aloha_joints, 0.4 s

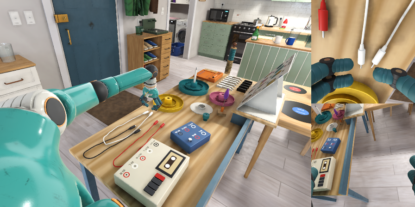R joints 69 76 -18 124 98 -70 124, 431 -138 433, 51 62 -59, 64 -74 -22, 126, tips 0 -75 146, 12 74 147, -12 74 147. L joints 27 68 3 54 56 -89 -66, 387 718 56, 5 14 -99, -77 63 5, 24, tips 0 21 130, 12 -20 131, -12 -20 130. Torso joints 482. Base. Camera 180 -108 607, 24 82 -52, 97 -25 4
[0.469, 1.194, 0.049, 0.947, 0.972, -1.545, -1.149, 0.19, 0.000, 0.021, 0.130, 0.012, -0.020, 0.131, -0.012, -0.020, 0.130, 1.206, 1.332, -0.306, 2.171, 1.703, -1.216, 2.165, 1.00, 0.000, -0.075, 0.146, 0.012, 0.074, 0.147, -0.012, 0.074, 0.147, 0.482, 0.000, 0.000, 0.000]

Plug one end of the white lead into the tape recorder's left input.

[0.513, 1.129, -0.038, 0.888, 0.885, -1.490, -1.123, 0.19, 0.000, 0.022, 0.130, 0.012, -0.020, 0.131, -0.012, -0.021, 0.130, 1.206, 1.332, -0.305, 2.172, 1.703, -1.217, 2.165, 1.00, 0.000, -0.075, 0.146, 0.012, 0.074, 0.147, -0.012, 0.074, 0.147, 0.482, 0.000, 0.000, 0.000]
